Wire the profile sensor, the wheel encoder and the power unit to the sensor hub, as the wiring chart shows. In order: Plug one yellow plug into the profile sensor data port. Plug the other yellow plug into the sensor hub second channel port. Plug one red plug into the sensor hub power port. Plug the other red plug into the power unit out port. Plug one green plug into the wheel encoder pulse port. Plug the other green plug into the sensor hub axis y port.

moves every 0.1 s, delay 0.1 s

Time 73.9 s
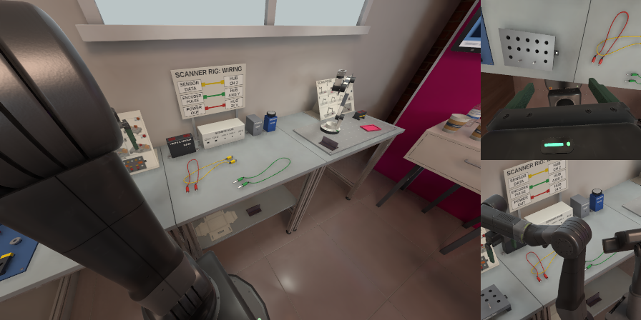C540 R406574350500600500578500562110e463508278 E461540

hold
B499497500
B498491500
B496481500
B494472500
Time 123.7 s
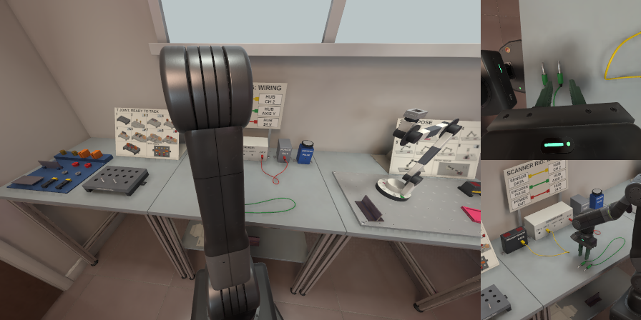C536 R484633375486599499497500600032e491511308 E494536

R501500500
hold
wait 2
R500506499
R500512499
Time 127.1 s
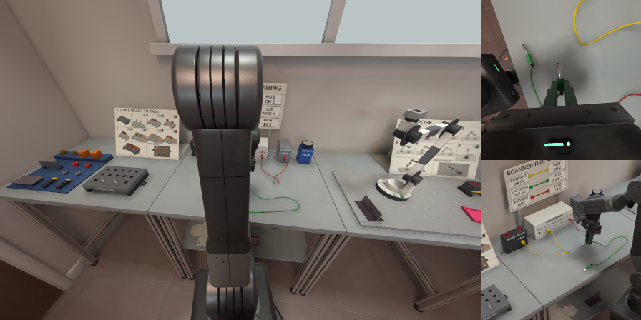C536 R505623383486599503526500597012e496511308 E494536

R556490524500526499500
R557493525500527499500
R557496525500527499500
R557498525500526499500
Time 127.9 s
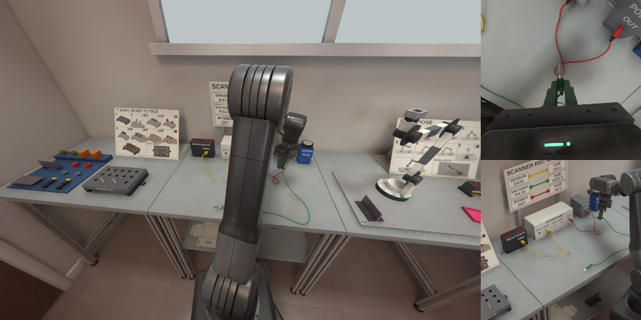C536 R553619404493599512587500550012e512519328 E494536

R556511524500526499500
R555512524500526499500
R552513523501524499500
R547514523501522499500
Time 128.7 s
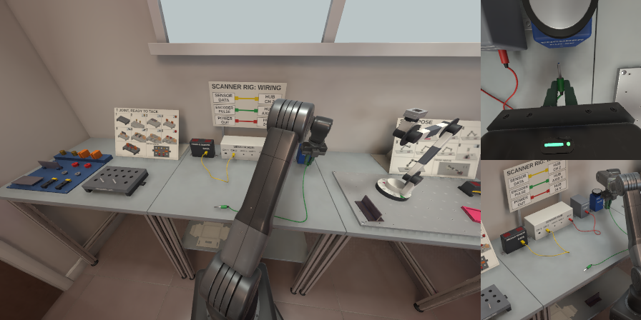C536 R593631425501599513599501489012e534540352 E494536

R499506507501500499500
hold
R499498499
hold
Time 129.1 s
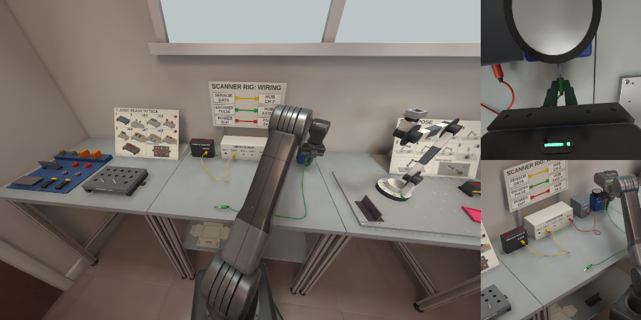C536 R594635429502599513599500488012e536544355 E494536

hold
hold
hold
R498498499
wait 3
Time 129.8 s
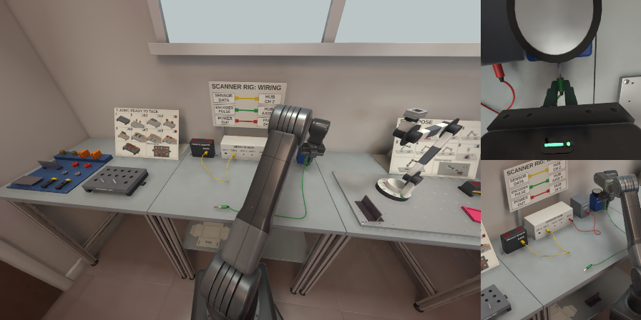C536 R594635429502599513599500488012e536544355 E494536

R502499501
R503499504
R503500506
R501499507
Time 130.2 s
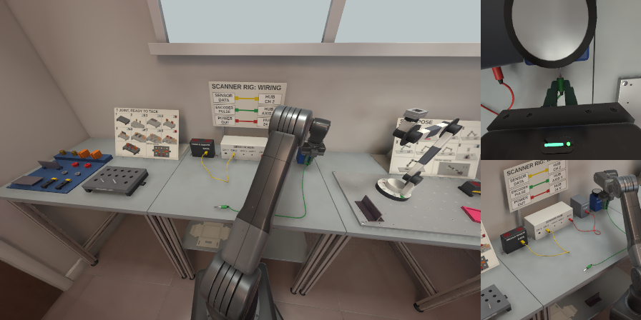C536 R595635430502599513599500488012e536545356 E494536

R500499509
R500499511
R501499512
R501499513
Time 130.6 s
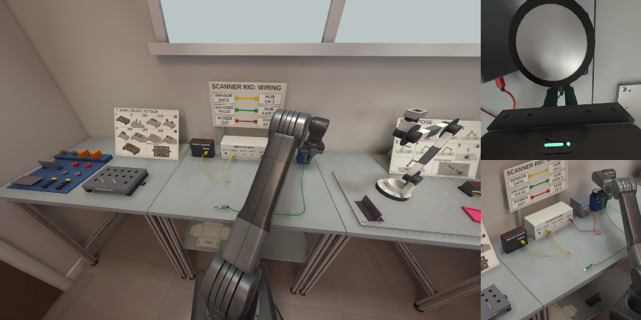C536 R596635434502599513599500488012e537548359 E494536

R501499514
R501499515
hold
R500499506
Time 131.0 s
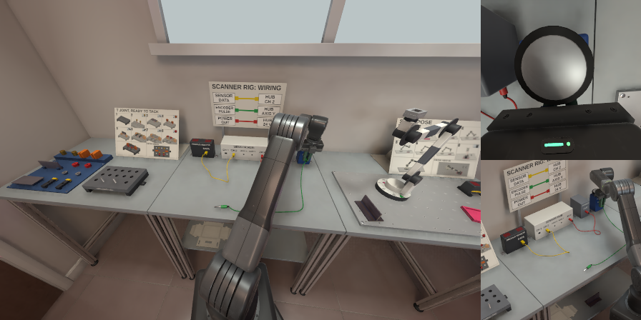C536 R596635439501599513599500488012e538552363 E494536

hold
hold
R499499501
R499499498
R499499497
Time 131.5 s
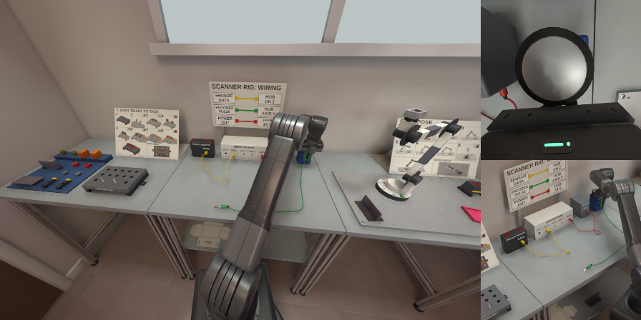C536 R596635438502599513599500488012e538552362 E494536

hold
hold
R499499498500500500520
hold
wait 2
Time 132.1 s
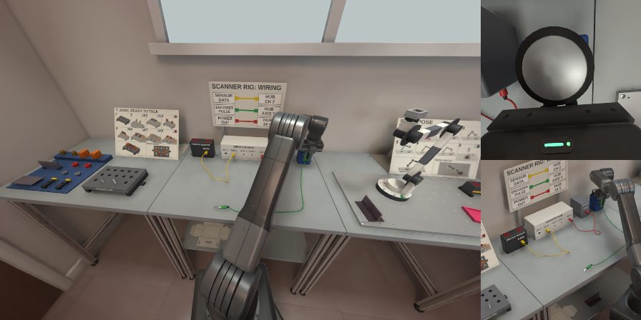C536 R596635438502599514599500488012e537551361 E494536

hold
R499498499
hold
hold
R499499499
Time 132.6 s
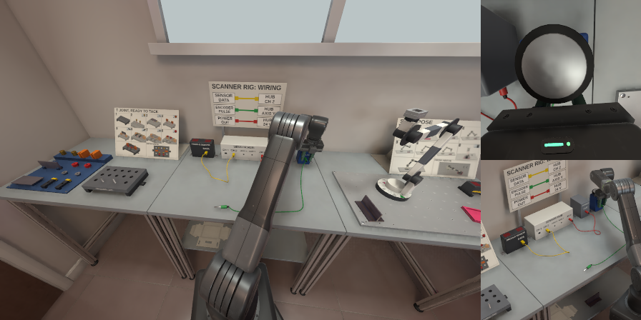C536 R596635438502599513599500488032e537551361 E494536

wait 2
R499491496
R497482493500499500500
R491472486500496500500
R482468480500492500500
R465472472501485500500
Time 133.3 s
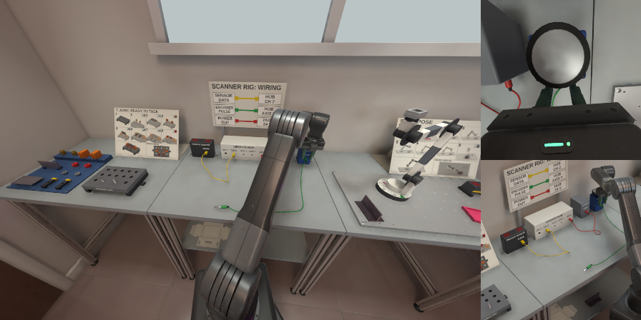C536 R595629435501599513600500490032e536547358 E494536

R450481466500478500500
R442486463500475500500
R442487463500474500500
R441489463499473500500
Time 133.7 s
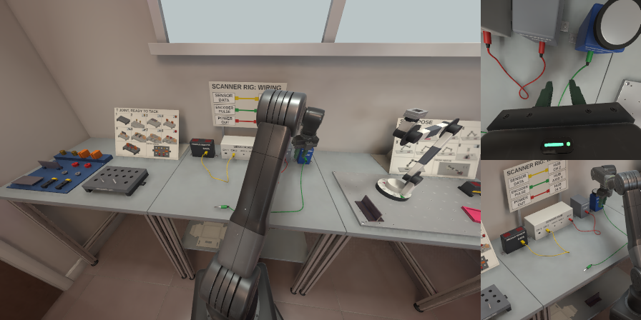C536 R576620422498599514598500518032e524530344 E494536

R440491462499473500500
R440493462499473500500
R440495462500473500500
R441499462500472501500
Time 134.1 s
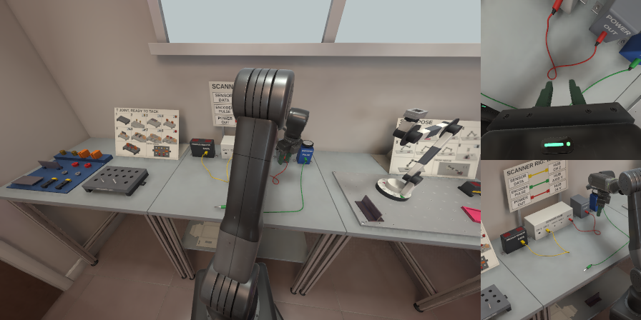C536 R551616407493599512584499555032e511518328 E494536

R441502461499472501500
R441505462499473500500
R440507462500473500500
R441510462500473501500
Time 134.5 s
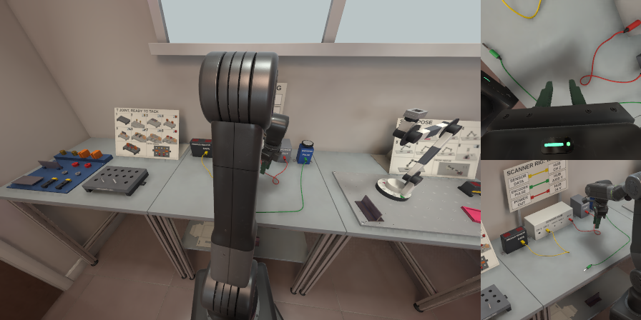C536 R526617391489599508555499583032e501512312 E494536

R442512463499473501500
R443513464499474500500
R445514465500475500500
R453519469500480501500
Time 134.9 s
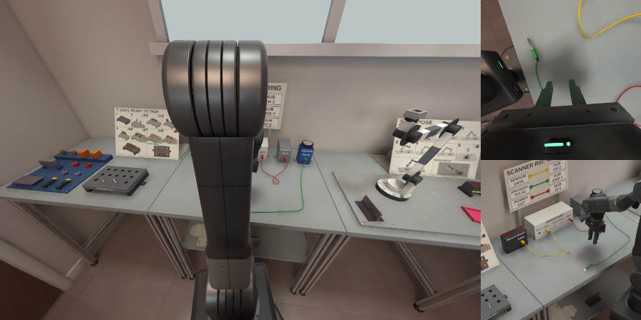C536 R502622376487599503519500598032e495510299 E494536

R463523476499486501500
R476523486499492501500
R487519493
R495511497
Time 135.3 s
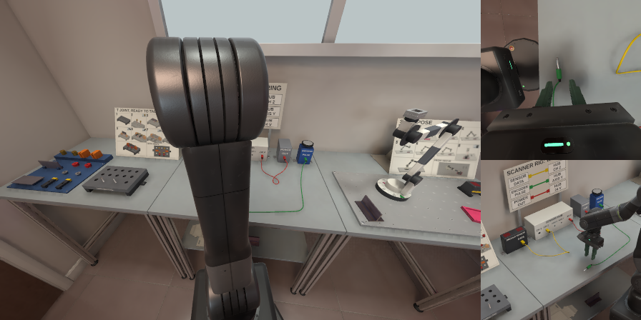C536 R486630365487599500496500600032e493510297 E494536

hold
hold
hold
hold
R501500501
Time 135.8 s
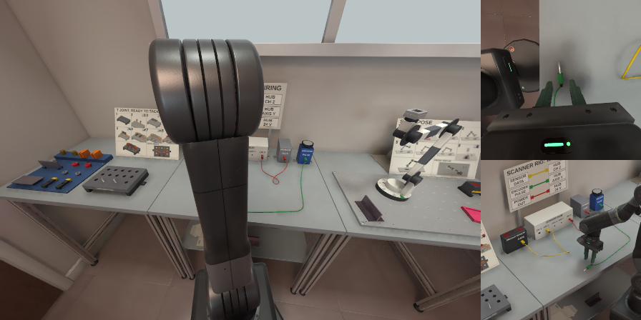C536 R484633365486599499496500600032e493510299 E494536

R501501501
hold
R500500500
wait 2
R500506500
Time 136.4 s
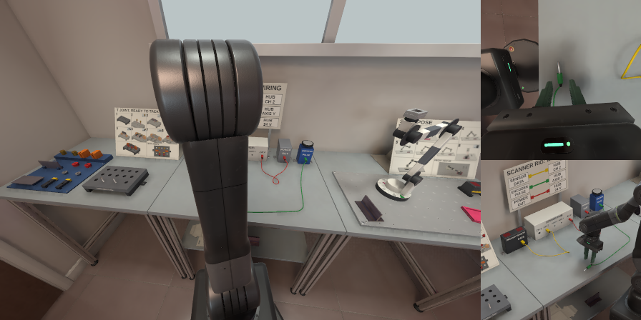C536 R485634365486599499496500600032e493510300 E494536

R500512499
R500517499
R499519499
R499519499
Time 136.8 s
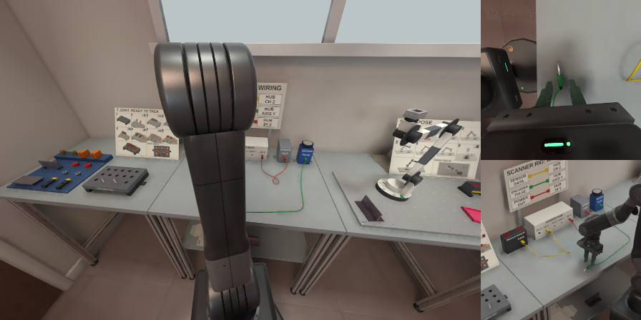C536 R485639365486599499496500600032e492510304 E494536

R500514499
R500508499
hold
hold
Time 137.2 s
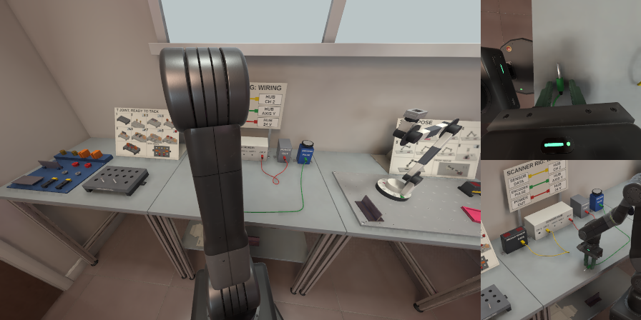C536 R484644365486599499496500600032e490512310 E494536

R501499499500500500480
hold
R500500500
hold
hold
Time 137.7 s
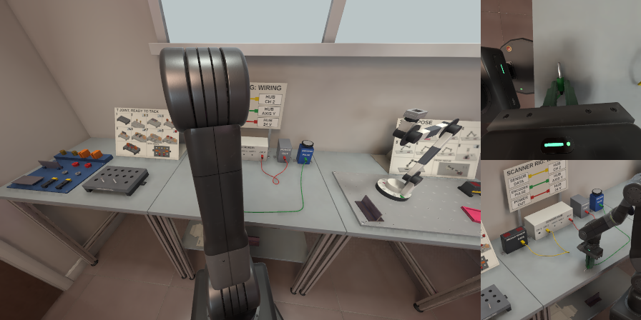C536 R485644364486599499496500600013e490511310 E494536

R500501500
R500502500
hold
hold
R500494501500500500493
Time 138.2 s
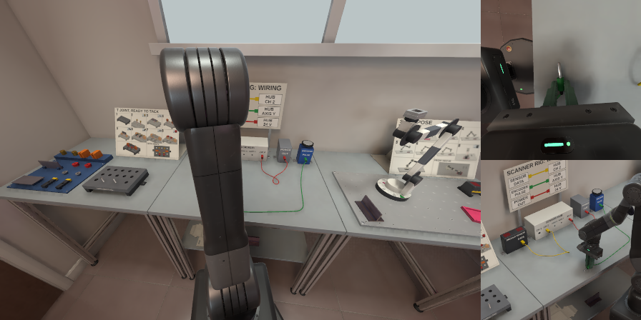C536 R484644365486599499496500600013e490512310 E494536

R501484502500500500493
R503471505501501500493
R505462509501504500500
R510462522500514500500
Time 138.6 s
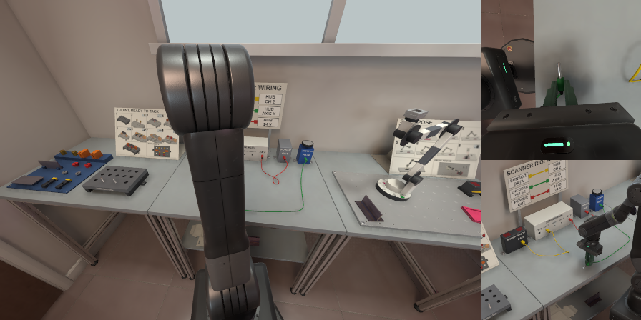C536 R485638366486599500497500600012e492510304 E494536

R516468535499525500500
R521478545499533500500
R523485549500537500500
R524489551500539499500
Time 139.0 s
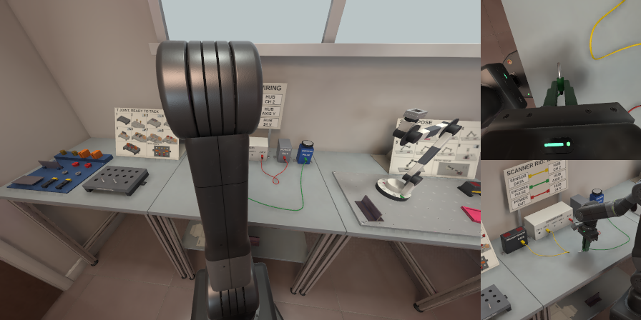C536 R491624379486599504529500596012e493510303 E494536

R524492550500539499500
R524498550501539500500
R524502550501539500500
R524507550501539500500
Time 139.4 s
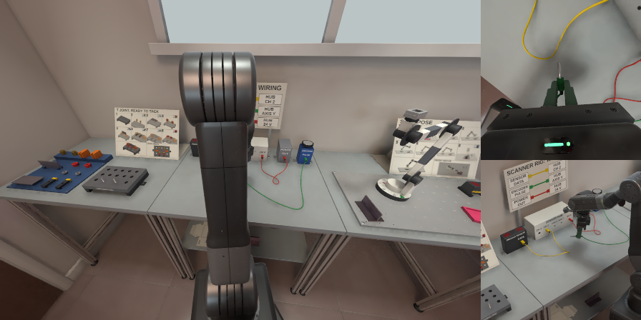C536 R502621401491599510576501564012e494513317 E494536

R524510550500539499500
R523513548500537500500
R521515545501533500500
R516517539501524500500
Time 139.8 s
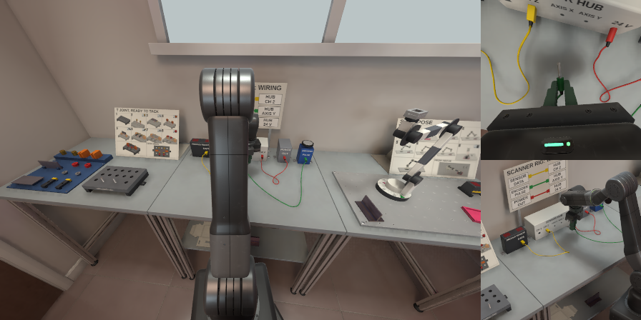C536 R512625422498599512599500513012e496521336 E494536

R510518532501515499500
R505517523
R502513515
R501507507
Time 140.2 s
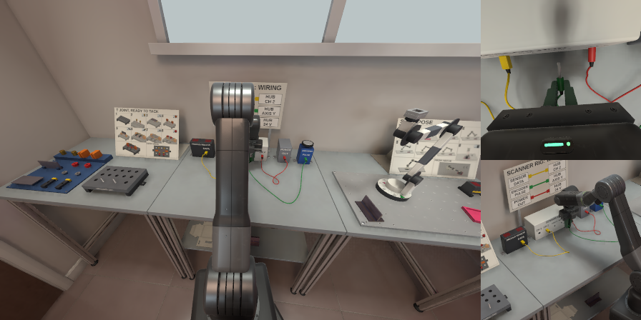C536 R517633436502599513599500488012e497529349 E494536

R500502502500500500500
hold
hold
hold
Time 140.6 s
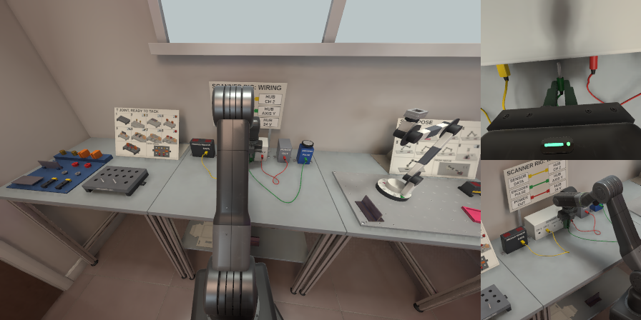C536 R518635438502599513599500488012e498531352 E494536

hold
R499499498
hold
R500498498
hold
R500499499
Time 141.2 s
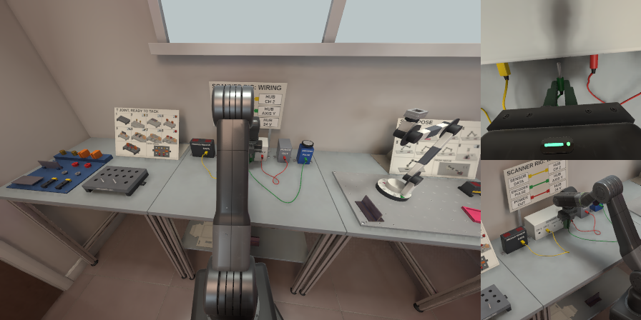C536 R518635438502599513599500488012e498530352 E494536

hold
R501499501
R503500503
R504500505
R502500506
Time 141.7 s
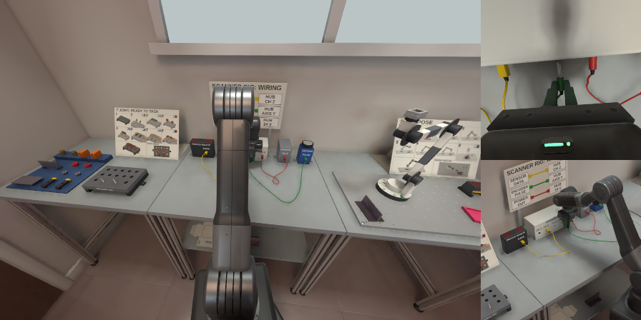C536 R518635439502599513599500488012e498531352 E494536

R501499508
R501499510
R501499512
R501499513
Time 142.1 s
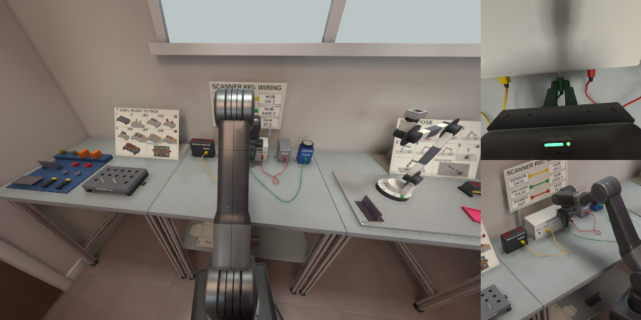C536 R519635442502599513599500488012e498533355 E494536

R501500514
R501500514
R501500515
hold
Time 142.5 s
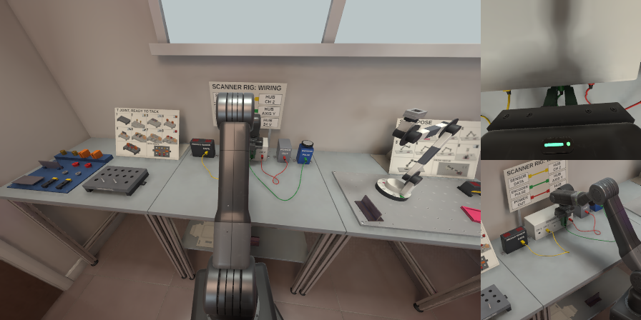C536 R520635447502599512599500488012e499536360 E494536

hold
R500499502
R500499499
R499499498
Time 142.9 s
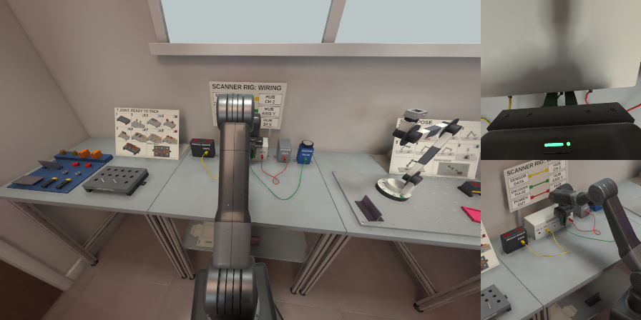C536 R520635448502599512599500488012e499537360 E494536

hold
hold
R499499498500500500520
hold
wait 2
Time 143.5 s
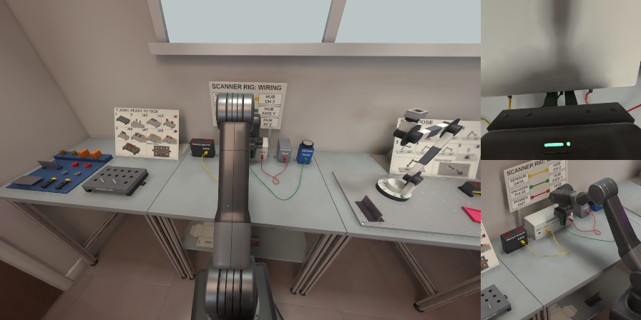C536 R520635447502599513599500488012e499536358 E494536

hold
R500499499
hold
hold
R500492498
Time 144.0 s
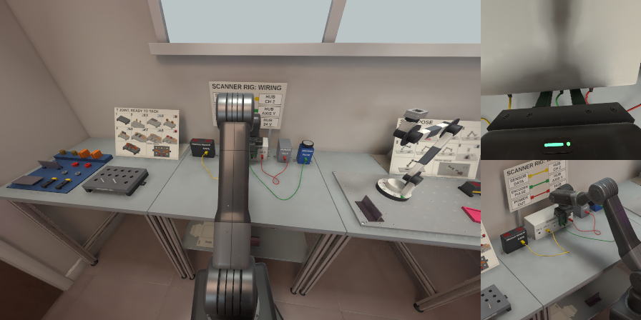C536 R520635447502599513599500488032e499536358 E494536

R499483495500500500503
R499473491
R498466486500500500520
R497461479
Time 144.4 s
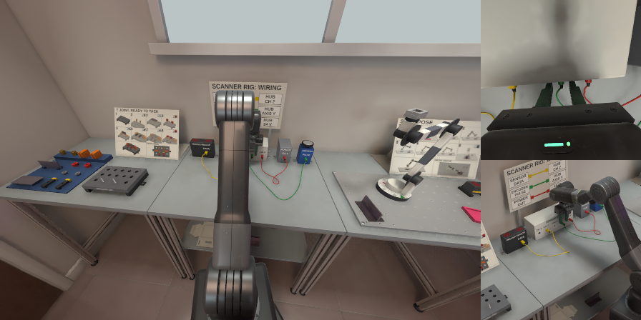C536 R519629445502599513599500488032e498533355 E494536

R496460472500500500530
R495461465
R495462462500500500528
R495464464
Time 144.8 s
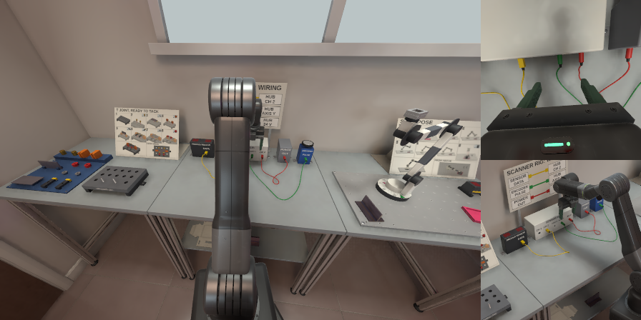C536 R518612434502599513599500488079e497524341 E494536

R496468467500500500510
R497476475
R498484483
R499492491
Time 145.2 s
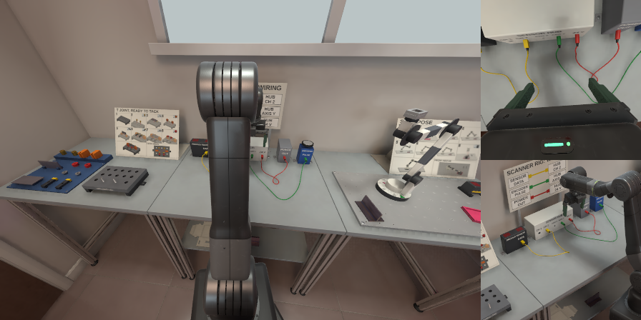C536 R516599421502599514599500488110e497516326 E494536

hold
hold
hold
hold
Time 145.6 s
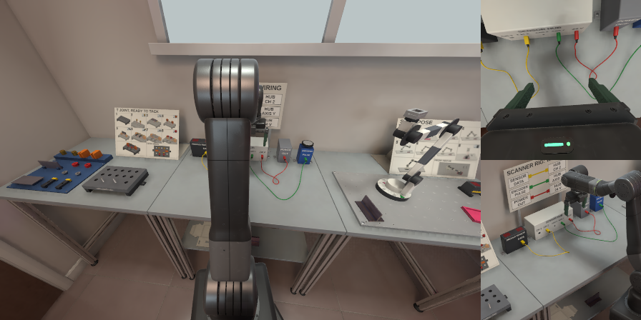C536 R516597419502599513599500488110e496515324 E494536

hold
hold
hold
hold
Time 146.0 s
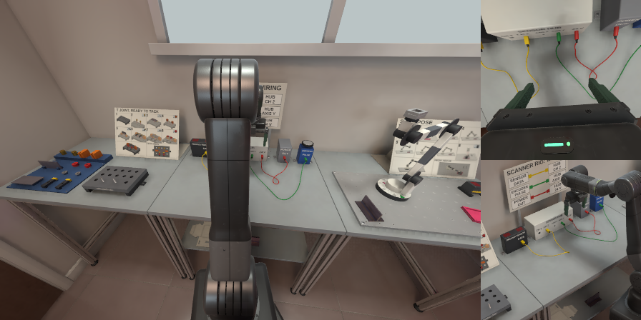C536 R516597419502599513599500488110e496515324 E494536

hold
hold
hold
hold
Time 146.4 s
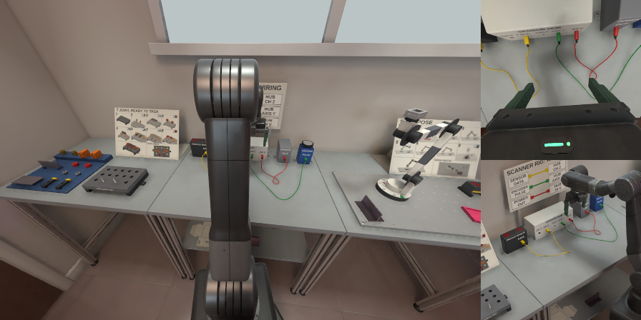C536 R516597419502599513599500488110e496515324 E494536

done
